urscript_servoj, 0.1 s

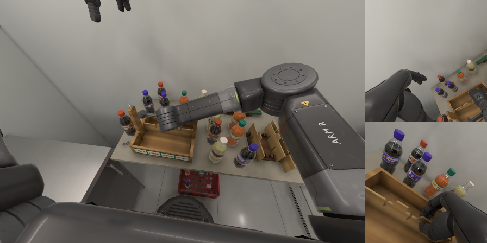R joints 97 -1 -111 100 53 -81 116, 429 98 1010, 6 3 -100, 100 -8 6, 7, tips 16 36 125, 24 57 126, 7 58 125, -10 43 56, -22 42 51. L joints 124 41 -63 96 90 -115 55, 389 200 1441, 0 0 -100, -100 0 0, 96, tips 15 12 123, 24 -105 124, 6 -106 125, -10 -40 66, -22 -39 60. Torso joints 397. Head 7 50. Camera 69 12 1484, 64 8 -77, 12 -99 0
servoj([1.6901, -0.0239, -1.9344, 1.7427, 0.9301, -1.4055, 2.0174]) # right
rq_move(237) # right
set_thumb([0.016, 0.036, 0.125]) # right
set_index([0.024, 0.057, 0.126]) # right
set_middle([0.007, 0.058, 0.125]) # right
set_ring([-0.010, 0.043, 0.056]) # right
set_little([-0.022, 0.042, 0.051]) # right
servoj([2.1587, 0.7131, -1.0947, 1.6741, 1.5736, -2.0128, 0.9535]) # left
rq_move(0) # left
set_thumb([0.015, 0.012, 0.123]) # left
set_index([0.024, -0.105, 0.124]) # left
set_middle([0.006, -0.106, 0.125]) # left
set_ring([-0.010, -0.040, 0.066]) # left
set_little([-0.022, -0.039, 0.060]) # left
set_torso([0.397])
set_head([0.1239, 0.8730])

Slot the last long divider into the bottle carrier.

rq_move(211) # right
set_thumb([0.016, 0.031, 0.125]) # right
set_index([0.023, 0.063, 0.126]) # right
set_middle([0.007, 0.063, 0.125]) # right
set_ring([-0.010, 0.041, 0.062]) # right
set_little([-0.022, 0.041, 0.054]) # right
set_index([0.024, -0.106, 0.124]) # left
set_middle([0.005, -0.106, 0.125]) # left
set_little([-0.021, -0.039, 0.061]) # left
